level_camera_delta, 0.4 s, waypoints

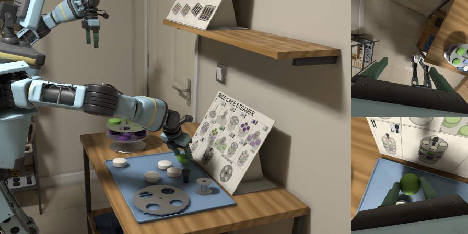R 48 670 1528, 32 87 39, 78 -1 -62, 53. L -409 321 2088, 0 100 0, 48 0 -88, 110. Base. Camera 725, 1 32 95, 100 -2 0

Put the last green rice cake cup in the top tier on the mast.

R499473501500500500496 L500500500 B500500500
